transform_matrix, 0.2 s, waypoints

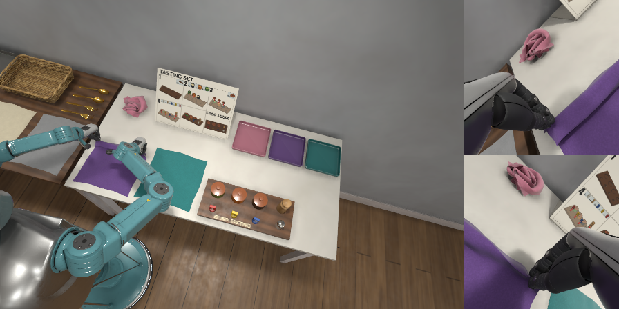R 570 -129 858, 0 0 -100, 100 -10 0, 0, tips 14 38 126, 21 50 126, 5 50 126. L 586 108 859, 0 0 -100, -100 10 0, 0, tips 13 -48 124, 22 -47 125, 4 -50 125. Base. Camera 36 -581 2051, 46 0 -89, 18 -98 10
right matrix: 0.096 0.995 -0.002 0.570 0.995 -0.096 0.001 -0.129 0.001 -0.002 -1.000 0.858; gripper: 0.000; thumb: 0.014 0.038 0.126; index: 0.021 0.050 0.126; middle: 0.005 0.050 0.126
left matrix: -0.096 -0.995 -0.003 0.586 -0.995 0.096 0.001 0.108 0.000 0.003 -1.000 0.859; gripper: 0.000; thumb: 0.013 -0.048 0.124; index: 0.022 -0.047 0.125; middle: 0.004 -0.050 0.125
base: 0.000 0.000 0.000

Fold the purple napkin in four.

right matrix: 0.095 0.995 -0.002 0.555 0.995 -0.095 0.001 -0.127 0.001 -0.002 -1.000 0.875; thumb: 0.018 0.070 0.112; index: 0.019 0.031 0.117; middle: 0.005 0.040 0.121
left matrix: -0.096 -0.995 -0.004 0.569 -0.995 0.096 0.001 0.110 -0.001 0.004 -1.000 0.877; thumb: 0.018 -0.074 0.112; index: 0.019 -0.030 0.116; middle: 0.005 -0.041 0.121
